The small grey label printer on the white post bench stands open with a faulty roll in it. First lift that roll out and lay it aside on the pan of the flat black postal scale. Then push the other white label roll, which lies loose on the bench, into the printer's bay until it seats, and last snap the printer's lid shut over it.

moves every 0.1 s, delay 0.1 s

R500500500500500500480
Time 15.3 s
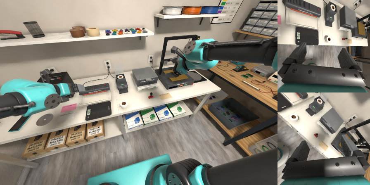C545 R552575380454561565537447576094 L418588342517566573593465510094

R496502503
R490506508499499501500
R480511516497499502500
R471516523496499502500
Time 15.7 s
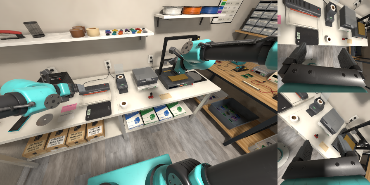C545 R549577383453561564537448577074 L418588342517566573593465510094

R465520527496499502500
R464522529495499503500
R463522530495499504500
R462522531495500504500
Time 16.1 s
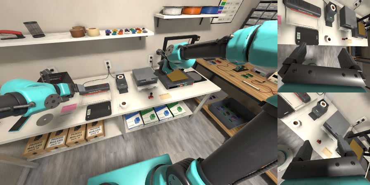C545 R534586395449564558538455581074 L418588342517566573593465510094

R461522530495501503500
R462522530495501503500
R463521530495501503500
R462521530496501503500
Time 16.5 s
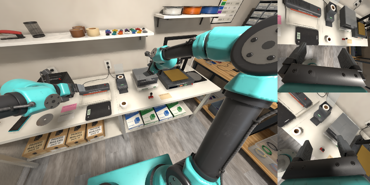C545 R517596408447565554540464584074 L418588342517566573593465510094

R461522531496501503500
R463522530495501504500
R462522531495502504500
R463521530495502503500
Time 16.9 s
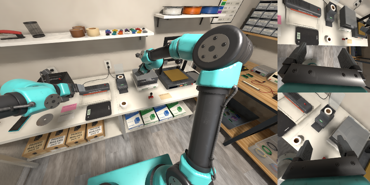C545 R501605422444567549543473586074 L418588342517566573593465510094

R462522531495502503500
R462522531496502504500
R462522531496503504500
R463523531496503504500
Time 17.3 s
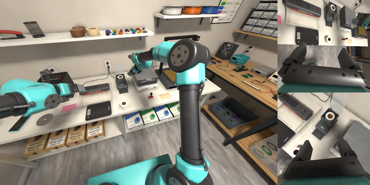C545 R484615435442567546547481586074 L418588342517566573593465510094

R465524531495503503500
R467526531495504503500
R469530531496505504500
R471532531496506504500
